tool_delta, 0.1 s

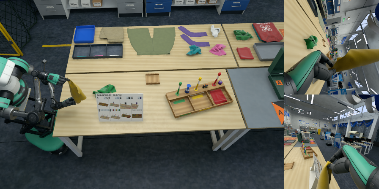R -569 1219 903, 67 71 23, 69 -47 -55, 0, tips 13 39 125, 17 50 125, 6 45 63, -10 43 56, -22 42 50. L -605 1542 899, 82 -42 -40, -52 -22 -83, 0, tips 16 -39 123, 17 -52 124, 7 -45 63, -10 -43 56, -22 -42 51. Base. Camera 1725, 0 84 53, 100 0 0

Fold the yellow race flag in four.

R498501499501500499500t507539479i508463476m500500501r500500500l501499501 L502499500496500500501t504466482i506531481m500500500r500500500l501501501 B500500500
